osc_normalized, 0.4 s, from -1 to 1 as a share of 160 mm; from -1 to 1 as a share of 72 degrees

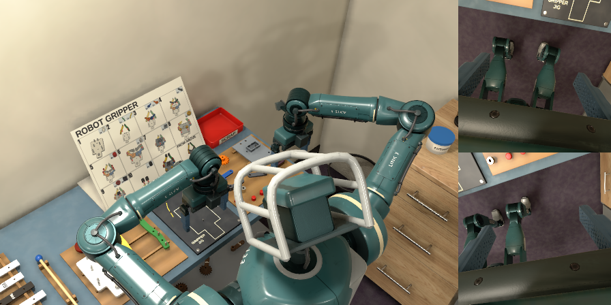R 376 -333 245, 0 0 -100, 0 -100 0, 110. L 352 -5 244, 0 0 -100, 0 -100 0, 110. Base. Camera -362 541 1386, 53 -46 -71, -63 -78 3

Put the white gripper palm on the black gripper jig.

[0.000, 0.000, 0.000, 0.000, 0.000, 0.000, -1.00, 0.000, 0.000, 0.000, 0.000, 0.000, 0.000, -1.00, 0.197, -0.243, 0.013]
